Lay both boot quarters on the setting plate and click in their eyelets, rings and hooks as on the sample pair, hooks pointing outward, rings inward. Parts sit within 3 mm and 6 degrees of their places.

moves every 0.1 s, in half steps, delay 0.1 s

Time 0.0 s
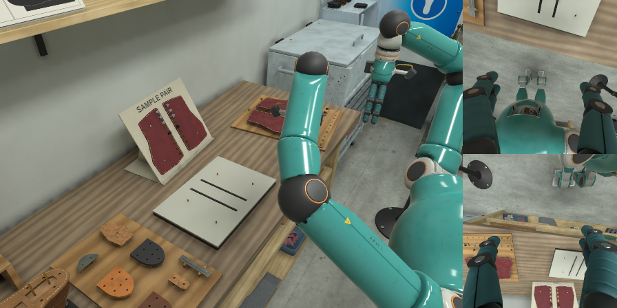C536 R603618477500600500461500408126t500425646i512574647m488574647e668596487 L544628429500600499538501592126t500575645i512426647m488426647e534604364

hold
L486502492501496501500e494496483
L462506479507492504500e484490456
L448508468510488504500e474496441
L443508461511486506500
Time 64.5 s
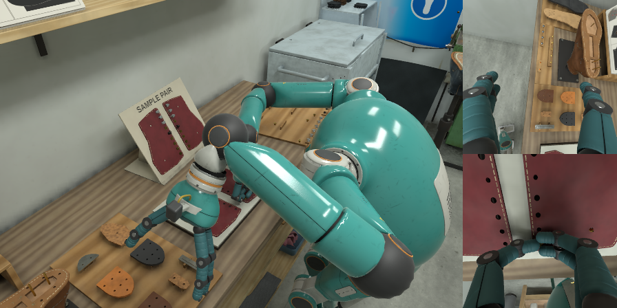C536 R511689455501600500555500584000t500491628i512503630m488505630e528634528 L474619340459582461415481550126t500575645i512426647m488426647e556606330

Ri500501500m500500501
Rt500497501i500506501m500504501
Rt500493501i500511501m500509501
Rt500492501i500512501m500510501
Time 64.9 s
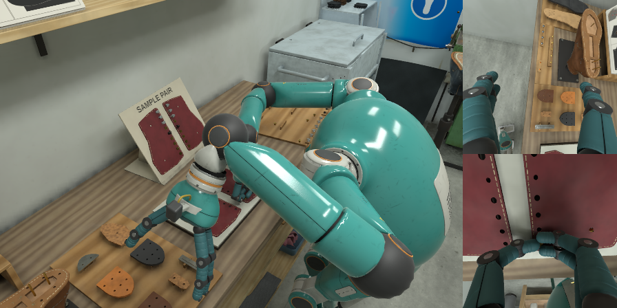C536 R511689455501600500555500584000t500491629i512504630m488506630e528634528 L474619340459582461415481550126t500575645i512426647m488426647e556606330

hold
Ri500504500m500504500
hold
hold
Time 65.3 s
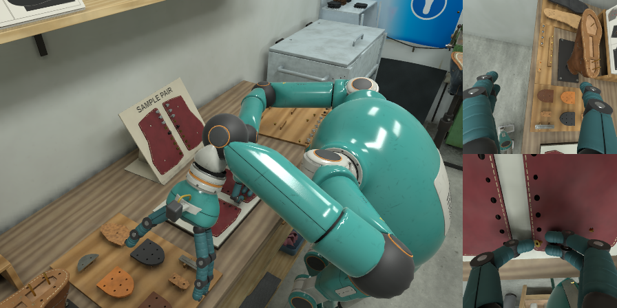C536 R511689455501600500555500584015t500483629i512516631m488515631e528634528 L474619340459582461415481550126t500575645i512426647m488426647e556606330

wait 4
R500494500t500497500i500503500m500503500
R500488500
R500480500i500503500
R502478501500502500500t500498500i500503500m500502500
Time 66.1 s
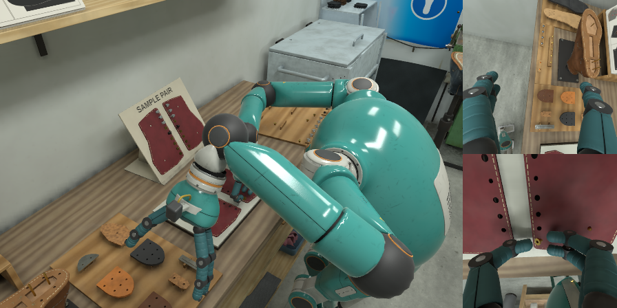C536 R511687455501600500555500584021t500480629i512518631m488518631e528632528 L474619340459582461415482550126t500575645i512426647m488426647e556606330

R500484500504512501500i500502500
R498492499509522502500
R498496496512530502500
R501496496514534502500
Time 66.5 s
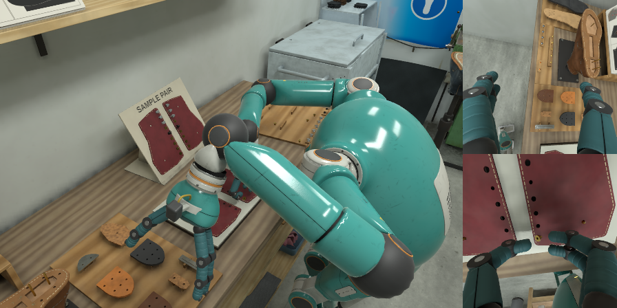C536 R511684455500600505566496575023t500479629i512520631m488520631e527630525 L474619340459582461415482550126t500575645i512426647m488426647e556606330

R500496497516538503500
R500498497517542504500e496468465
R500498497517546504500e497456461
R500496494519546503500
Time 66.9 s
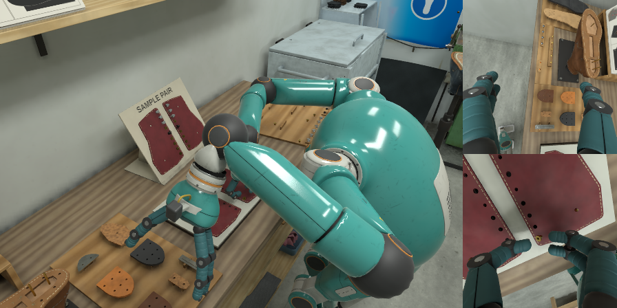C536 R511684455501599516584491554023t500479629i512520631m488520631e526626520 L474619340459582461415482550126t500575645i512426647m488426647e556606330

R500496494519548503500e502464454
R500498497520550504500
R498500496520550504500e505474454
R498504496520550504500e508472454
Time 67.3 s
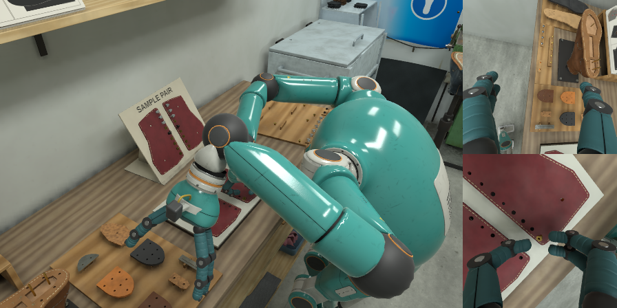C536 R510683454507595529598488518023t500479629i512520631m488520631e527618510 L474619340459582461415482550126t500575645i512426647m488426647e556606330

R498502496519550506500
R498502496517548504500e505496457
R500504497519546503500e509490458
R500504497517542504500
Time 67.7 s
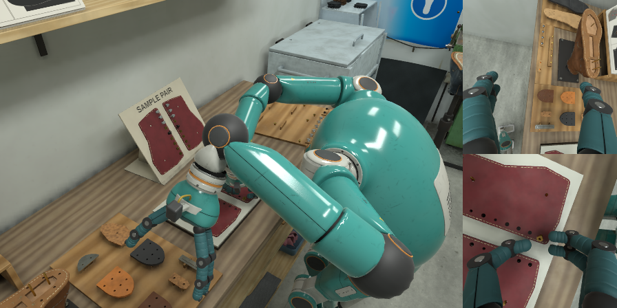C536 R510684453517591538597491479023t500479629i512520631m488520631e528615500 L474619340459582461415482550126t500575645i512426647m488426647e556606330

R498504496516540503500
R497504497514536502500
R498504499513532503500
R500504500510526503500
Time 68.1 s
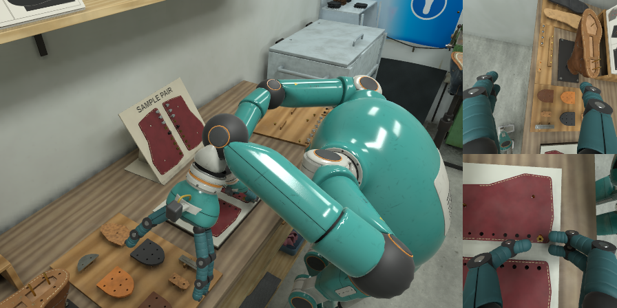C536 R510684453527586543587497451023t500479629i512520631m488520631e529616493 L474619340459582461415482550126t500575645i512426647m488426647e556606330

R500502500506514502500
hold
hold
hold
R500502500498494493500t500502500i500499500m500499500e502498494
